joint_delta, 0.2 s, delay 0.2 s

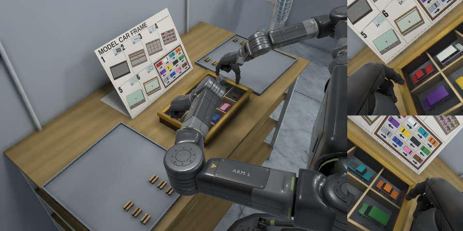R joints 58 88 -68 122 48 -59 62, 417 -415 74, -1 -2 -100, 97 -25 0, 55, tips 15 -1 124, 15 94 126, 6 44 75, -10 40 66, -22 39 60. L joints 82 3 -90 88 42 -79 75, 494 -118 73, 1 3 -100, -97 24 0, 54, tips 15 -1 125, 15 -95 126, 6 -44 73, -10 -40 65, -21 -39 58. Torso joints 265. Base. Camera 206 600 868, 29 -64 -71, -92 -40 -1

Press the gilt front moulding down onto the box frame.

R486523491486508552493499t500501500i500500500m500500500r500500500l501500499 L487529503518492520501501t500500500i500500500m500500501r500500500l501500501 B500500500
